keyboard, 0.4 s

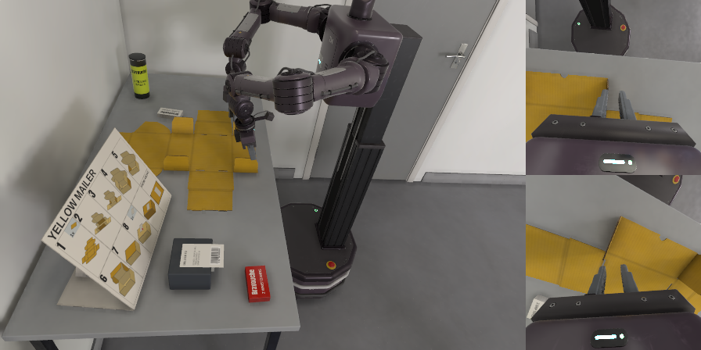R -42 748 1247, 1 100 -5, 54 -4 -84, 26. L 45 749 997, 27 96 6, 9 3 -100, 19. Base. Camera 855, 7 64 76, 99 -11 0

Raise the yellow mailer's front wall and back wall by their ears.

R> a43 f40 s72 i2 z64 L> d7 w11 k1 l3 z11
